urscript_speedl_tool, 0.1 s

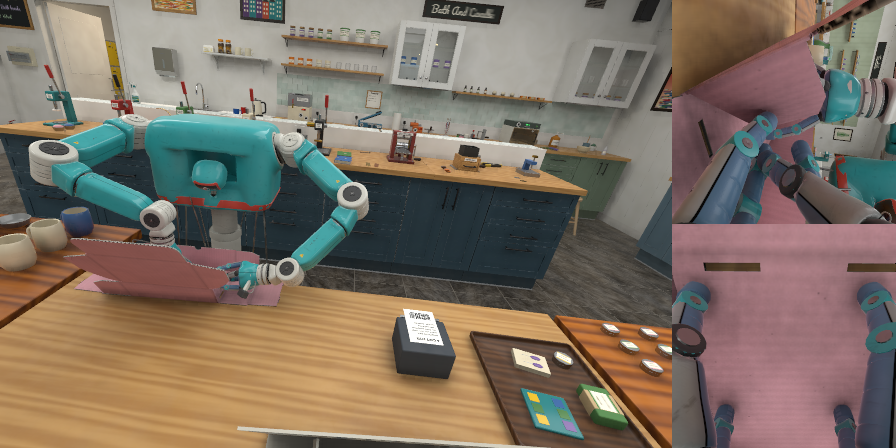R -451 574 756, 0 100 0, 71 0 70, 126, tips 0 -73 123, 73 0 123, 0 73 123, -73 0 123. L -293 528 727, -98 20 6, -19 -69 -70, 0, tips 0 -18 115, 17 0 130, 0 -24 132, -18 0 131. Base. Camera 1387, 4 41 91, 100 -9 0

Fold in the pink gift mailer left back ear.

speedl(in_tool([0.000, 0.000, 0.000, 0.00, 0.00, 0.00]), a=5) # right
rq_move(18) # right
set_thumb([0.000, 0.000, 0.000]) # right
set_index([0.000, 0.000, 0.000]) # right
set_middle([0.000, 0.000, 0.000]) # right
set_ring([0.000, 0.000, 0.000]) # right
speedl(in_tool([-0.010, 0.001, 0.031, 0.00, 0.00, 0.00]), a=5) # left
rq_move(255) # left
set_thumb([0.000, 0.000, 0.000]) # left
set_index([0.000, 0.000, 0.000]) # left
set_middle([0.000, 0.000, 0.000]) # left
set_ring([0.000, 0.000, 0.000]) # left
set_base([0.000, 0.000, 0.00])
